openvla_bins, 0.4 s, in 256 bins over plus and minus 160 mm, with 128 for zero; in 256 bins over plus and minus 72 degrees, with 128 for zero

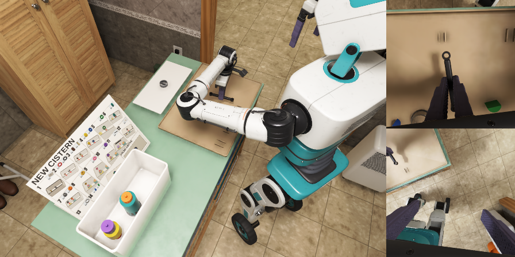R 459 -372 1051, 0 56 83, 84 -45 30, 128. L 140 -160 1263, 1 55 84, -34 79 -52, 11. Base. Camera 1849, 0 -55 -83

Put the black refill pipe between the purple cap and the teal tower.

128 128 128 128 128 128 255 89 167 72 128 116 112 0 128 128 128
